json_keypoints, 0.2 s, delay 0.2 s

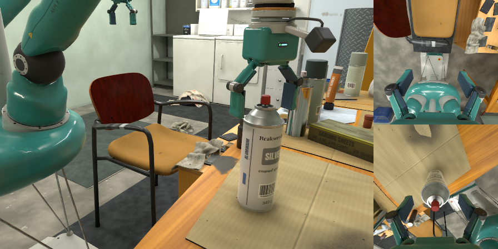R 120 -724 949, 0 0 -100, -87 50 0, 96. L 527 -9 1077, 0 0 -100, 0 -100 0, 96. Camera -330 -864 1087, 79 51 -33, 55 -84 1
{"right": {"points": [120.1, -723.1, 1069.1, 169.8, -752.6, 949.0, 69.4, -694.6, 949.1]}, "left": {"points": [527.3, -8.7, 1197.5, 527.5, -66.6, 1077.5, 527.4, 49.4, 1077.5]}}

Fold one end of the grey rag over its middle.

{"right": {"points": [124.1, -719.4, 1123.3, 174.0, -748.9, 1003.3, 73.6, -690.9, 1003.3]}, "left": {"points": [527.4, -8.6, 1197.5, 527.6, -66.5, 1077.5, 527.5, 49.5, 1077.5]}}
